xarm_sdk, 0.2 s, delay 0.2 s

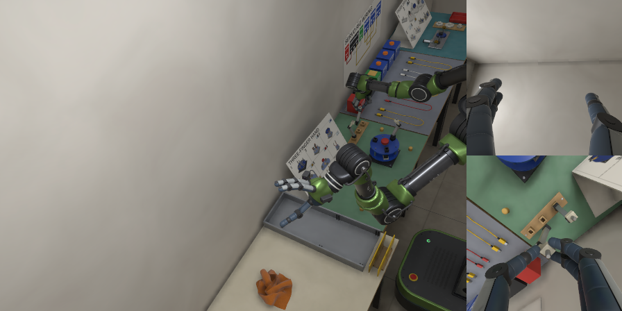R 681 -323 1008, 13 -4 -99, 63 78 5, 11, tips 0 -14 145, 12 15 147, -12 14 146. L 451 813 1666, 55 83 12, -4 17 -98, 126, tips 0 75 145, 12 -74 147, -12 -74 146. Base. Camera 43 1325 2592, 50 -47 -72, -81 -56 -20
right.set_servo_cartesian([681.5, -323.4, 1008.2, 177.0, 7.3, 140.7])
right.set_gripper_position(76)
right.move_thumb(0.0, -14.0, 144.8)
right.move_index(11.5, 14.5, 146.5)
right.move_middle(-11.5, 14.1, 146.1)
left.set_servo_cartesian([451.3, 812.7, 1665.7, -82.8, 7.4, -32.4])
left.set_gripper_position(850)
left.move_thumb(0.0, 75.2, 145.4)
left.move_index(11.5, -73.6, 146.7)
left.move_middle(-11.5, -73.7, 146.3)
base.move(0.0, 0.0, 0.0)

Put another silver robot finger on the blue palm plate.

right.set_servo_cartesian([664.1, -321.6, 1019.5, 164.0, 11.6, 111.8])
right.set_gripper_position(0)
right.move_thumb(0.0, -3.4, 141.1)
right.move_index(11.5, 4.9, 142.7)
right.move_middle(-11.5, 6.3, 143.3)
left.move_index(11.5, -74.1, 146.5)
left.move_middle(-11.5, -74.6, 146.3)
base.move(0.0, -0.2, 0.0)
